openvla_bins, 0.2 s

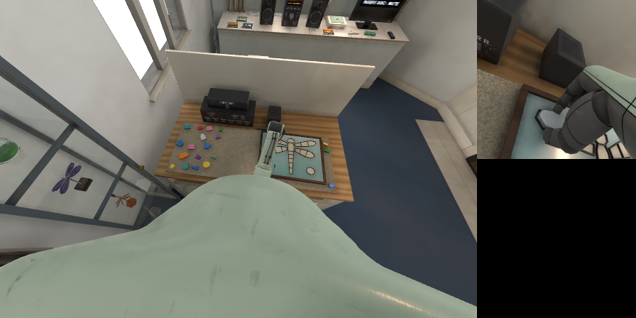R 214 -143 1033, 0 47 88, 43 -80 43, 15, tips 20 32 148, 20 80 149, 8 54 75, -14 51 68. Camera 886, 0 -47 -88

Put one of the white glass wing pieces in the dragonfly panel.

128 128 129 128 128 128 2 127 123 129 127 133 130 128 128 128 128 128 128
